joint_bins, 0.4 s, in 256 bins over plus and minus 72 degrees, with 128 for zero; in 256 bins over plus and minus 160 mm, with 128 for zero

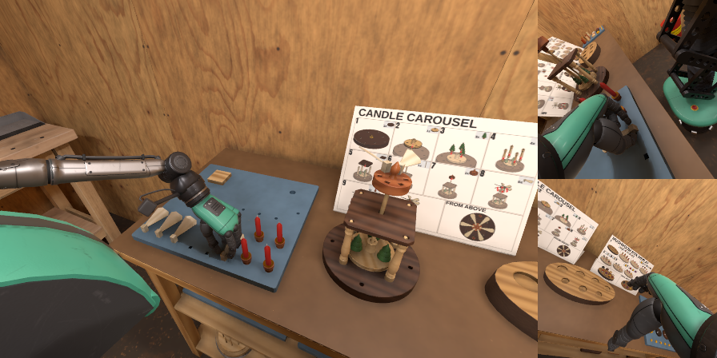R joints 110 113 -75 130 -92 67 -161, 382 -415 332, 25 0 -97, 97 0 25, 96, tips 15 -12 123, 21 106 124, 4 106 125, -13 107 122, -28 104 102. L joints 59 97 -78 107 129 -60 -84, 329 375 42, -6 -2 -100, -22 98 -1, 8, tips 15 -30 124, 16 -63 126, 6 -44 74, -10 -40 66, -21 -39 60. Torso joints 288. Base. Head 36 32. Camera 108 53 509, 64 50 -58, 59 -80 -5

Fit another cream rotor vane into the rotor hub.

128 128 128 128 128 128 128 255 128 128 128 128 128 128 128 128 128 128 128 128 128 128 128 128 128 128 128 128 128 128 1 128 125 128 128 132 127 128 128 128 128 128 128 128 128 128 128 128 128 128 128 128
